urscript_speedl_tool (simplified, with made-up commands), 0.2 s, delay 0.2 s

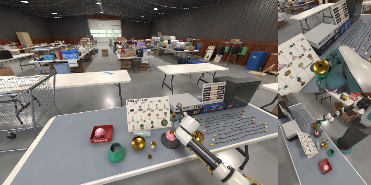R 249 512 576, -43 68 59, 81 0 59, 30, tips 14 15 125, 15 76 125, 6 45 63, -10 42 56, -22 42 51. Base. Camera 1530, 0 47 88, 100 0 0

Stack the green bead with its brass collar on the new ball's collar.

speedl(in_tool([-0.042, 0.012, 0.047, -0.01, 0.00, -0.04]), a=5)
rq_move(215)
set_thumb([0.000, 0.000, 0.000])
set_index([0.000, 0.000, 0.000])
set_middle([0.000, 0.000, 0.000])
set_ring([0.000, 0.000, 0.000])
set_little([0.000, 0.000, 0.000])
set_base([0.000, 0.000, 0.00])
